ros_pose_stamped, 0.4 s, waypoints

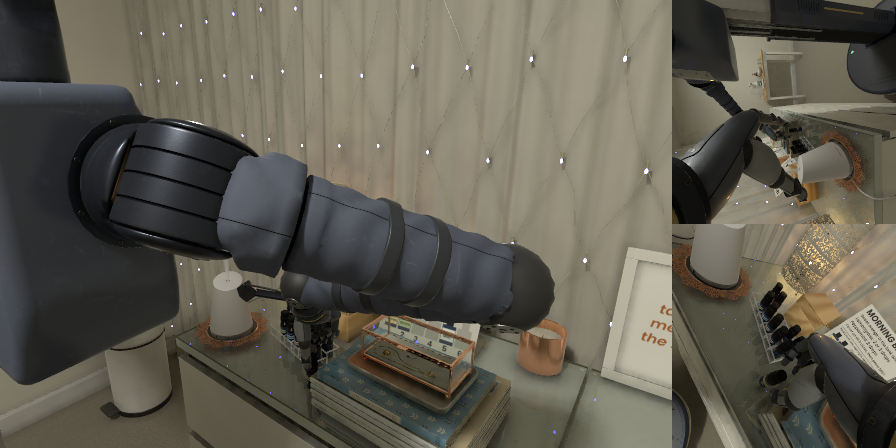R 399 -83 74, 0 0 -100, 90 44 0, 25, tips 15 19 125, 15 73 126, 6 44 74, -10 40 66, -21 39 60. L 345 312 199, 53 -53 -66, 69 73 -3, 96, tips 15 12 123, 23 -106 124, 6 -106 125, -9 -40 66, -21 -39 59. Base. Camera -145 -527 545, 78 55 -28, 57 -82 -1
right_pose: {position: {x: 0.3992, y: -0.0830, z: 0.0735}, orientation: {x: -0.528, y: -0.849, z: 0.001, w: 0.001}}
right_gripper: {position: 0.0247}
right_thumb: {thumb_x: 0.0151, thumb_y: 0.0188, thumb_z: 0.1245}
right_index: {index_x: 0.0153, index_y: 0.0734, index_z: 0.1255}
right_middle: {middle_x: 0.0059, middle_y: 0.0436, middle_z: 0.0744}
right_ring: {ring_x: -0.0096, ring_y: 0.0401, ring_z: 0.0660}
right_little: {little_x: -0.0215, little_y: 0.0388, little_z: 0.0597}
left_pose: {position: {x: 0.3451, y: 0.3117, z: 0.1985}, orientation: {x: 0.332, y: 0.849, z: -0.164, w: 0.377}}
left_gripper: {position: 0.0960}
left_thumb: {thumb_x: 0.0148, thumb_y: 0.0125, thumb_z: 0.1229}
left_index: {index_x: 0.0233, index_y: -0.1063, index_z: 0.1241}
left_middle: {middle_x: 0.0063, middle_y: -0.1063, middle_z: 0.1253}
left_ring: {ring_x: -0.0095, ring_y: -0.0402, ring_z: 0.0658}
left_little: {little_x: -0.0214, little_y: -0.0387, little_z: 0.0591}
base: {forward: 0.0000, left: 0.0000, turn_left: 0.000}

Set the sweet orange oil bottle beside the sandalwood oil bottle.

right_pose: {position: {x: 0.3993, y: -0.0830, z: 0.0684}, orientation: {x: -0.531, y: -0.848, z: 0.000, w: 0.001}}
right_gripper: {position: 0.0179}
right_thumb: {thumb_x: 0.0151, thumb_y: 0.0228, thumb_z: 0.1245}
right_index: {index_x: 0.0154, index_y: 0.0664, index_z: 0.1256}
right_middle: {middle_x: 0.0062, middle_y: 0.0435, middle_z: 0.0742}
right_ring: {ring_x: -0.0096, ring_y: 0.0401, ring_z: 0.0659}
right_little: {little_x: -0.0216, little_y: 0.0395, little_z: 0.0600}
left_pose: {position: {x: 0.3449, y: 0.3114, z: 0.1987}, orientation: {x: 0.332, y: 0.849, z: -0.164, w: 0.377}}
left_thumb: {thumb_x: 0.0149, thumb_y: 0.0125, thumb_z: 0.1230}
left_index: {index_x: 0.0232, index_y: -0.1062, index_z: 0.1241}
left_middle: {middle_x: 0.0062, middle_y: -0.1055, middle_z: 0.1250}
left_ring: {ring_x: -0.0095, ring_y: -0.0403, ring_z: 0.0653}
left_little: {little_x: -0.0209, little_y: -0.0389, little_z: 0.0582}
base: {forward: 0.0000, left: 0.0000, turn_left: 0.001}
